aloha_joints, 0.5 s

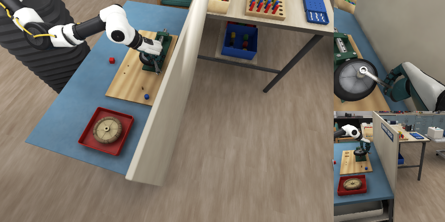R joints 29 41 75 42 -66 -8, 558 -530 130, 6 -2 -100, 100 -5 6, 9, tips 16 33 124, 24 56 126, 6 57 126, -10 43 56, -22 41 51. Torso joints 360. Base. Camera 465 -1047 647, 12 44 -89, 96 -29 -2
[0.514, 0.723, 1.306, 0.733, -1.146, -0.147, 0.09, 0.016, 0.033, 0.124, 0.024, 0.056, 0.126, 0.006, 0.057, 0.126, -0.010, 0.043, 0.056, -0.022, 0.041, 0.051, 0.360, 0.000, 0.000, 0.000]

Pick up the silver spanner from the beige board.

[0.512, 0.724, 1.306, 0.728, -1.145, -0.150, 0.00, 0.018, 0.049, 0.119, 0.022, 0.047, 0.123, 0.005, 0.049, 0.122, -0.010, 0.043, 0.056, -0.021, 0.041, 0.052, 0.360, 0.000, 0.000, 0.000]
